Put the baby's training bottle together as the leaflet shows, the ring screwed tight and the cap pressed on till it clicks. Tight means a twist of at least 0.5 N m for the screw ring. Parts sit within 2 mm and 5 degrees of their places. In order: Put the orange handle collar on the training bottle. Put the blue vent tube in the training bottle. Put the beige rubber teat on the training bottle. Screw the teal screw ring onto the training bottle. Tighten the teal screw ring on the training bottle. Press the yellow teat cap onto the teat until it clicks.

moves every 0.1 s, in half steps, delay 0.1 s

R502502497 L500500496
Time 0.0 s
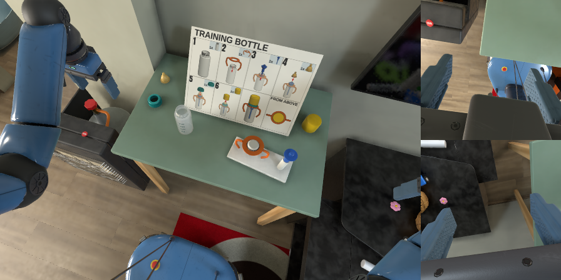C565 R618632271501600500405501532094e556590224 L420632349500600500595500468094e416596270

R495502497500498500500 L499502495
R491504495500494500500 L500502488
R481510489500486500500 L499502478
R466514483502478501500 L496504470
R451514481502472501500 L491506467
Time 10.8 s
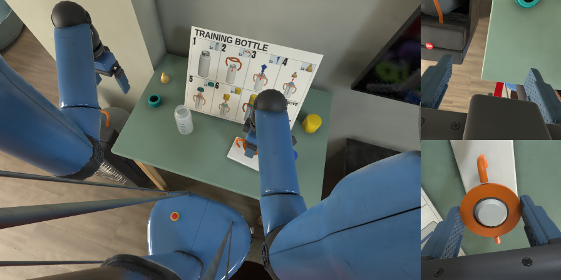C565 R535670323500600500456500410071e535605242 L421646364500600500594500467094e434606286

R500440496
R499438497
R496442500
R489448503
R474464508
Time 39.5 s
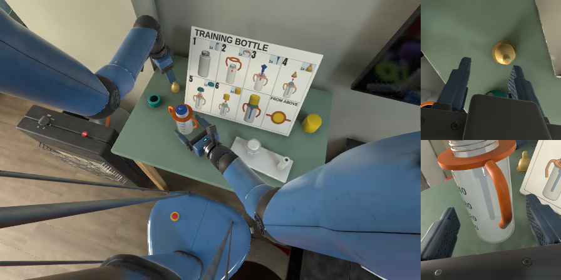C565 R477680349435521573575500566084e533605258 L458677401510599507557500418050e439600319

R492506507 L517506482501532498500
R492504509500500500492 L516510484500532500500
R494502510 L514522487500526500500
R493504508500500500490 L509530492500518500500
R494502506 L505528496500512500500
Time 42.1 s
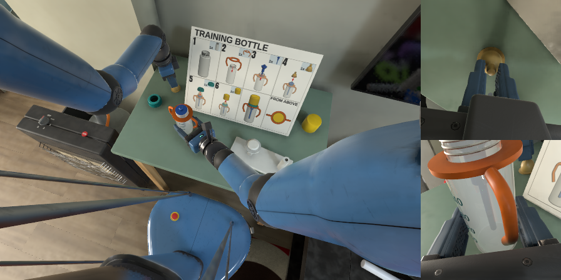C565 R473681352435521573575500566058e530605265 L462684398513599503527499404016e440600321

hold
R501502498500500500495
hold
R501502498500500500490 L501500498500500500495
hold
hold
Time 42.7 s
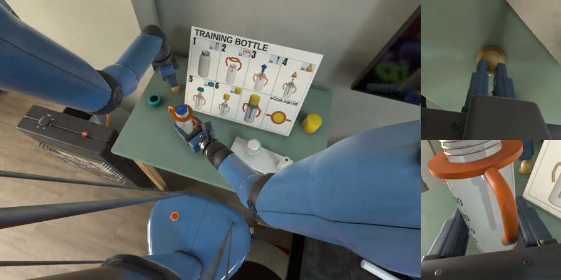C565 R473681352435521573575500566057e530605265 L462684398513599503527499404010e440600321

L501500498502500501504
hold
L502502497500500500500
hold
L501500498
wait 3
L499492497
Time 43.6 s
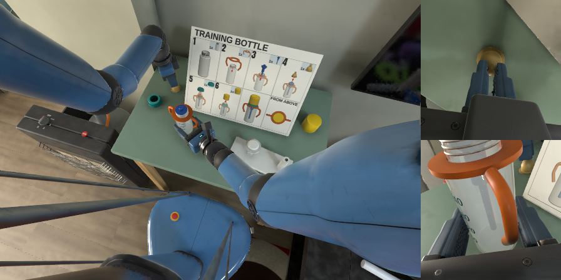C565 R473681352435521573575500566057e530605265 L462684398513599503528500404010e440600321

L498482496
L499470495
L499460490
L498456483500496500500
L499456477500492500500
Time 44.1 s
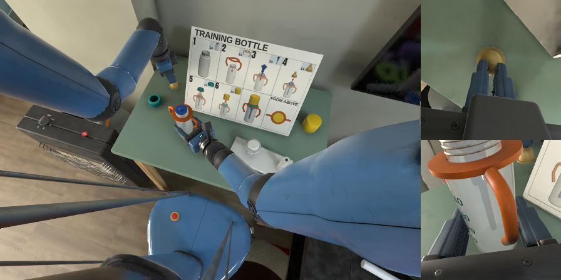C565 R473681352435521573575500566057e530605265 L461676397513599504528500404010e439601318

L502458469500490500500
L502460464500488500500
L502460464500488500500
L503462463498488499500
L506462462498488499500
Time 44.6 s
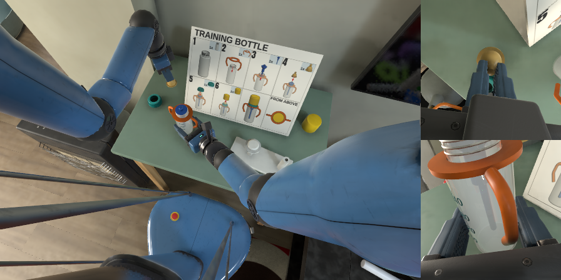C565 R473681352435521573575500566057e530605265 L461664388513599506538500408010e437604307

L506462462500488500500
L507462460499488502500
L509462457499488502500
L513468457500488500500
L519476455500486500500
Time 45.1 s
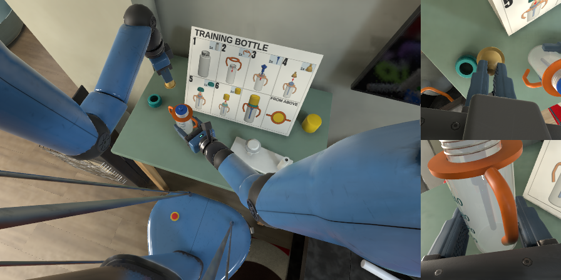C565 R473681352435521573575500566057e530605265 L463653378512599507549500413010e435605297

L521482455498484499500
L523482456500484500500
L522484453500484500500
L522486450500484500500
L522482453500484500500
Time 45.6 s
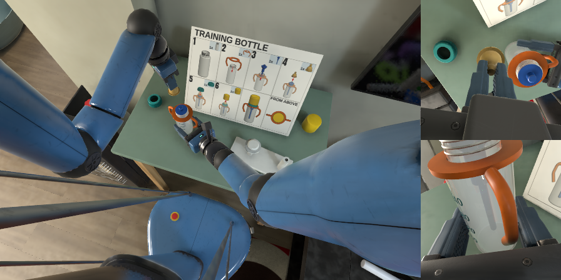C565 R473681352435521573575500566057e530605265 L468647365511599509562500421010e433606288

L521480455498484499500
L522484453498486499500
L522490453500488500500
L518502457
L513514466
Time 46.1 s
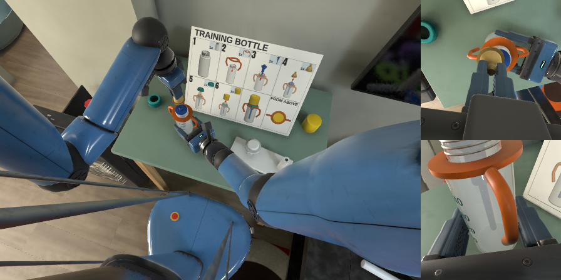C565 R473681352435521573575500566057e530605265 L474643353509599510572500430010e428605281

L507520479
L505520491
L502512497
hold
hold
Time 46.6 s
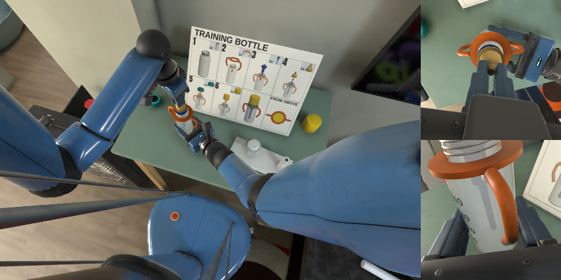C565 R473681352435521573575500566057e530605265 L475647350509599509572500430010e426605278

L502502497
hold
hold
hold
L504502498
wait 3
L501502498
L501504498
L504508498
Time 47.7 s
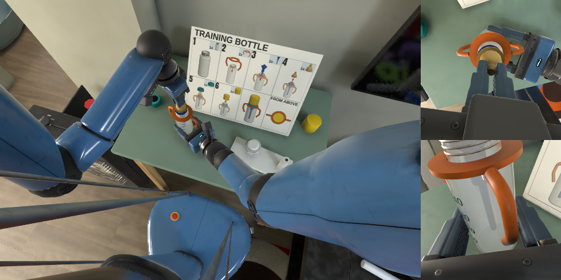C565 R473681352435521573575500566057e530605265 L475647350509599509572500430010e426605278

L504510498
L504510498
L503510499
hold
L502506497
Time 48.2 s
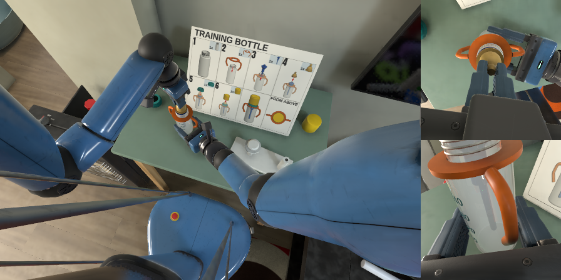C565 R473681352435521573575500566057e530605265 L475649350509599510572500430010e426605278

L502504497
hold
hold
L502502497
L504504498
L504506498
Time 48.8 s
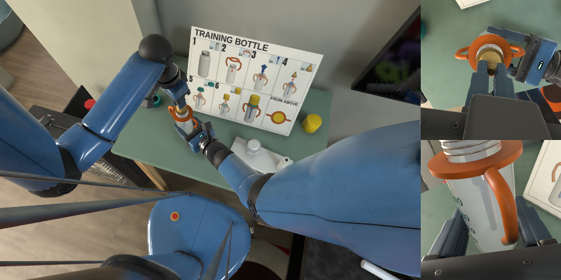C565 R473681352435521573575500566057e530605265 L475650350509599509572500430010e426605278

L502506497
hold
L502506497
L502506497
hold
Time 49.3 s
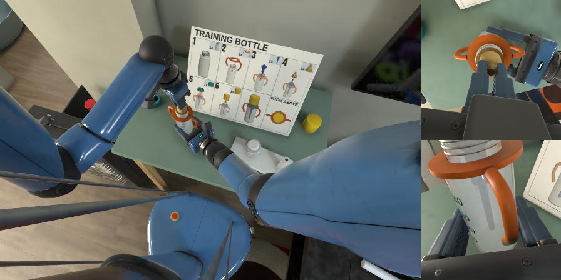C565 R473681352435521573575500566057e530605265 L475651350510599510572500430010e425605278

hold
hold
L504504498500500500514
hold
hold
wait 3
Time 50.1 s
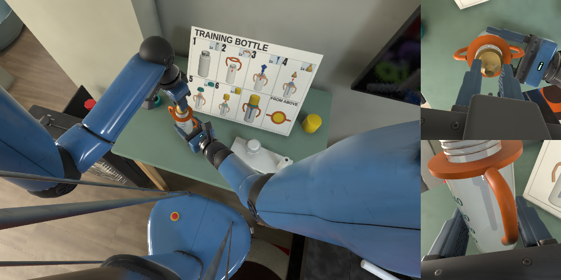C565 R473681352435521573575500566057e530605265 L476651350510599510572500430024e425605278

L501500498500498500537
L500498496
L500496496
hold
hold
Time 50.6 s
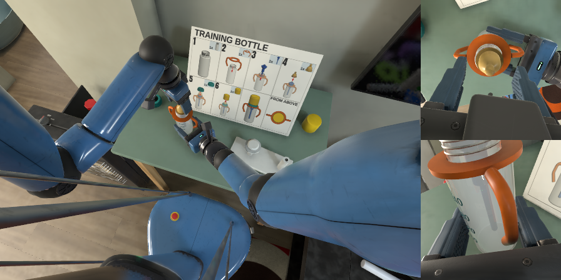C565 R473681352435521573575500566057e530605265 L475650349510599510572500431061e425605278

hold
L503498499500496500500
L503494499500490500503
L500488500499480502500
L499484502497472501506
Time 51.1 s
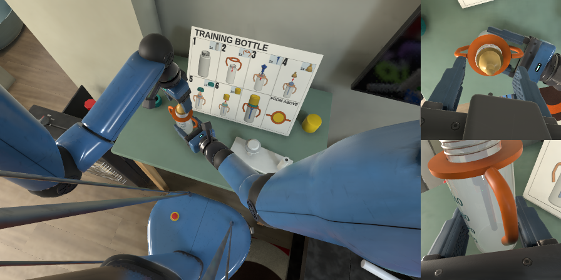C565 R473681352435521573575500566057e530605265 L475649350509599510576500435061e425605278

L499484502497468501500
L499484502498466503506
L496486502498464503500
L493490505497464501500
L486496508497466501500
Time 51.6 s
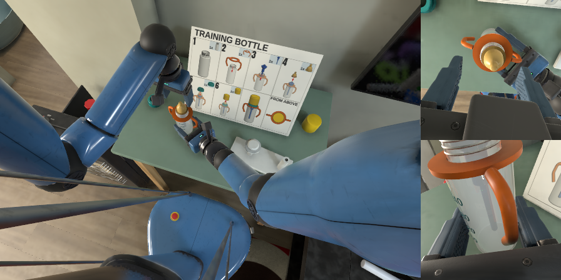C565 R473681352435521573575500566057e530605265 L474645351504599510593500463070e427605281

L481502512497466501503
L481506512498466499500
L481506512498466499500
L481504512497466501500
L481504512497466501503
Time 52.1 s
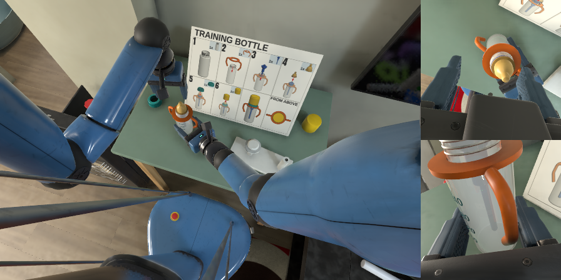C565 R473681352435521573575500566057e530605265 L469645355502600508600499496073e429605282

L481506512497466501500
L482504515497466501500
L482504515497466501500
L483506513498466499503
L481506512498464499500
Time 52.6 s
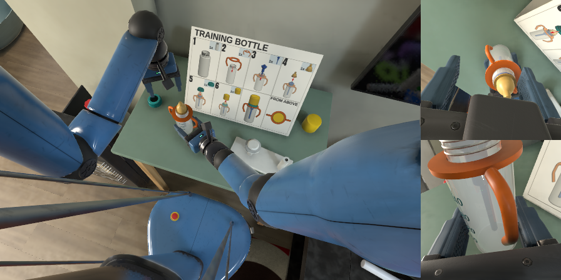C565 R473681352435521573575500566057e530605265 L463646360500600505596499529079e431606285

L480504514497464501500
L483506513497466501500
L483510513500466500500
L484518512500466500500
L484522512500466500500
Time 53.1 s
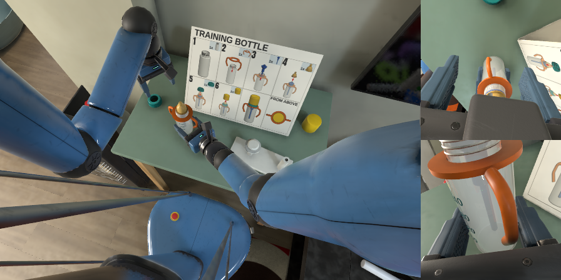C565 R473681352435521573575500566057e530605265 L458648365499600503580499560079e433606288

L484524512500466500500
L486526513500466500500
L488524514501466498500
L488522514501466498500
L486522513500466500500
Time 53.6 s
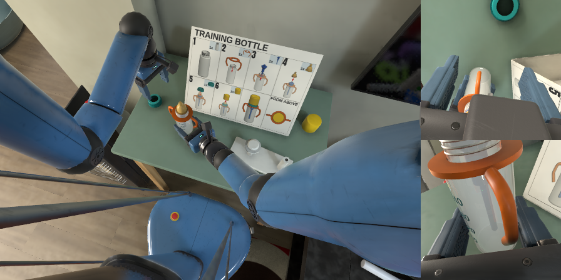C565 R473681352435521573575500566057e530605265 L453655369499600501556499583079e433606290

L485524510500466500500
L487524511500466500500
L485522514500464500500
L486522513500464500500
L487522511501466498500
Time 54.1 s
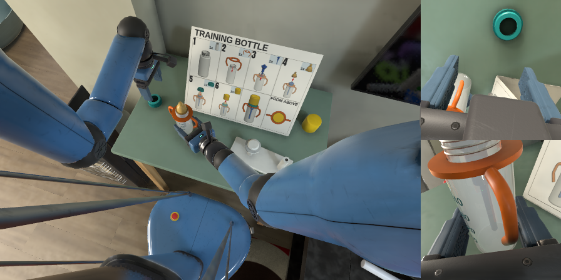C565 R473681352435521573575500566057e530605265 L449661373499600500525500597079e434606293

L487522511501466498500
L487524511500466500500
L489526512500466500500
L490526510500466500500
L492526507500466500500
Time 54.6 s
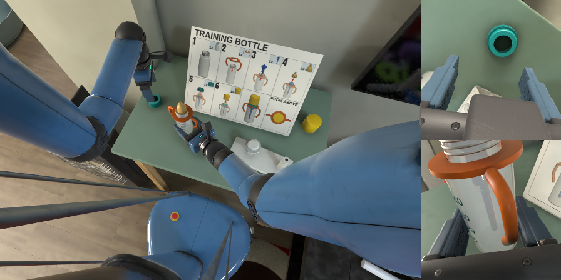C565 R473681352435521573575500566057e530605265 L445668377500600500491500600079e434605296

L496528507502466501500
L497530505502466501500
L496528502500466500500
L498528503500466500500
L499528506502466501500
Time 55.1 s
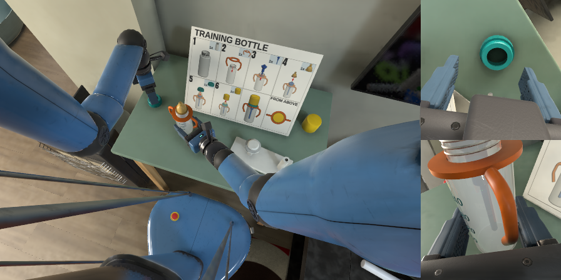C565 R473681352435521573575500566057e530605265 L443676379500600500459500591079e434605299

L500526504502466501500
L499524502500470500500
L497518501500478500500
L498510499500486500500
L501504498
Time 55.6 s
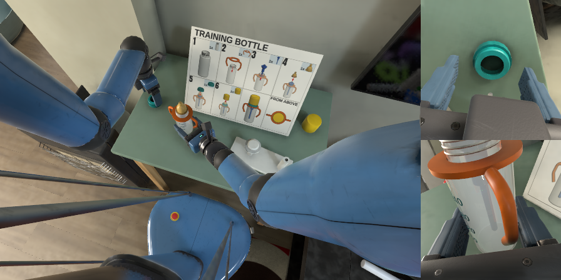C565 R473681352435521573575500566057e530605265 L442682381500600500436500577079e435605302

L501502498502498501500
hold
hold
L503504499
L503508499500500500496
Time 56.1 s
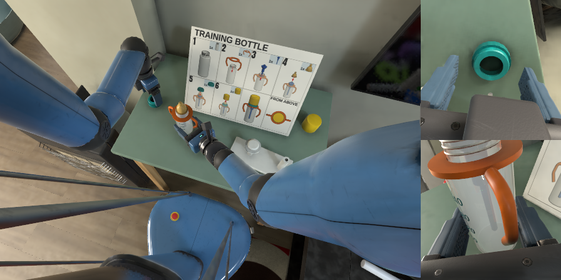C565 R473681352435521573575500566057e530605265 L442682381500600500434499575079e435605302

L501512498
L500518500501500498493
L500522500
L500520500500500500497
L501518498
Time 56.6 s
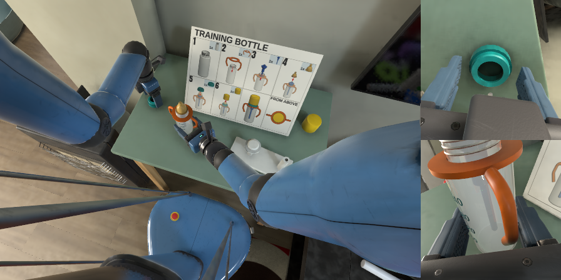C565 R473681352435521573575500566057e530605265 L442687381500600500434500575069e435604303

L502518497
L502512497
L501506498
hold
L501502498500500500503
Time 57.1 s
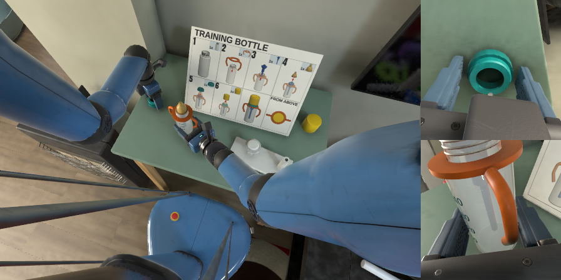C565 R473681352435521573575500566057e530605265 L442690381500600500434500575069e435604305

hold
hold
L502500497500500500496
hold
hold
L501500498502500501506
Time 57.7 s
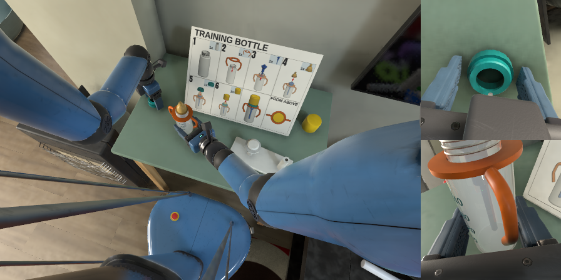C565 R473681352435521573575500566057e530605265 L442690381500600500434500575072e435604305

hold
L501500498500500500500
L503502499500500500496
L504504500
L504504500
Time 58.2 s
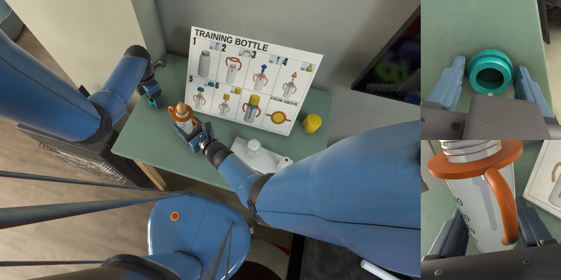C565 R473681352435521573575500566057e530605265 L442690381500600500434500575064e435604305

hold
hold
L501500498500500500496
hold
hold
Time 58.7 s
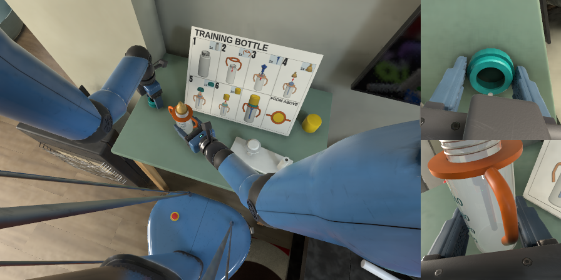C565 R473681352435521573575500566057e530605265 L443691382500600500434500575060e435604306

L501500498500500500496
hold
L501500498500500500490
L501500498500500500490
L501500498500500500490
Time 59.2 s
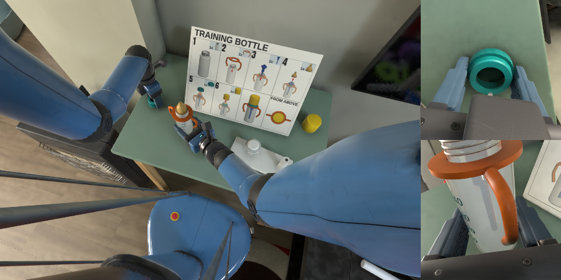C565 R473681352435521573575500566057e530605265 L443691382500600500434500575055e435604306

hold
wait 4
L502492497
L500482496
L500468496
L500456496
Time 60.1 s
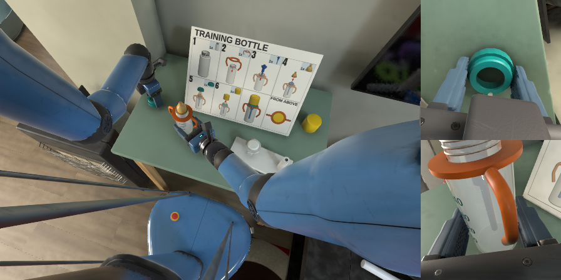C565 R473681352435521573575500566057e530605265 L443689382500600500434500575055e435604305

L506452490
L512450486
L518448480
L520448477
L521448475
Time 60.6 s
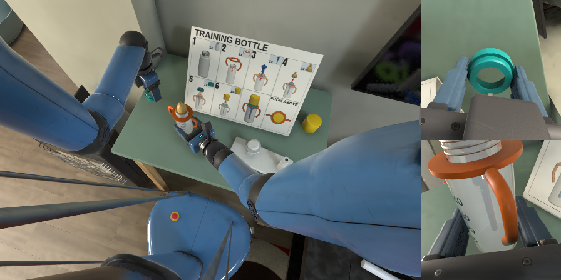C565 R473681352435521573575500566057e530605265 L445675379500600500434500575055e435605299

L518450476500500500500
L517452478
L517454478
L522454478
L527458474
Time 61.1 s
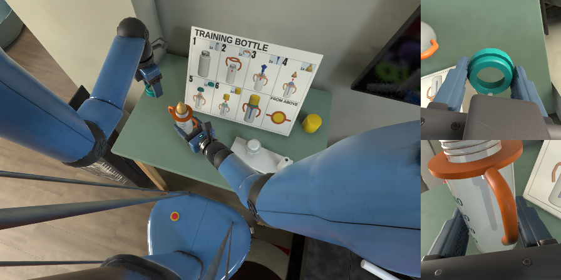C565 R473681352435521573575500566057e530605265 L449660373500600501434500575055e434606293

L533464470
L537470468
L538474466
L538476466
L538474466
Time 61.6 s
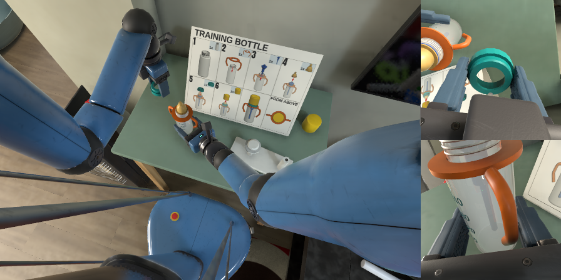C565 R473681352435521573575500566057e530605265 L458650365500600500434500575055e433606289

L539472465
L539478465
L540486466
L539496467
L538504469
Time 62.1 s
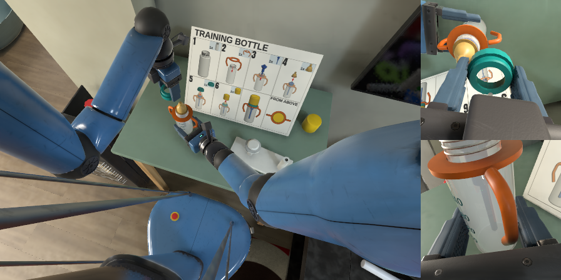C565 R473681352435521573575500566057e530605265 L469644356500600501434499575055e432606287

L531504474
L521502480
L511506488
L506512494
L502520497
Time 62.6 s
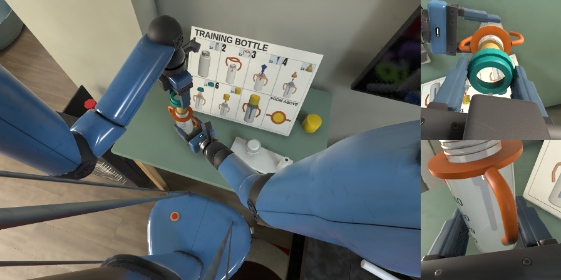C565 R473681352435521573575500566057e530605265 L475644351500600500434500576055e431606286

L500528496
L502532497
L501532498
L501524498
L502516497
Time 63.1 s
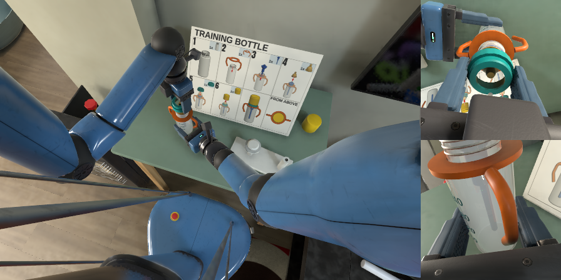C565 R473681352435521573575500566057e530605265 L476652351500600500434500576055e430605285

hold
hold
hold
L501504498
L501506498
L501510498
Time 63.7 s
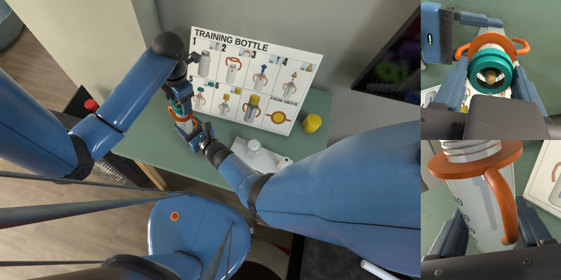C565 R473681352435521573575500566057e530605265 L476654351500600500434500576055e430605285

L501514498
L501516498
L501514498
L502514497
L503512495
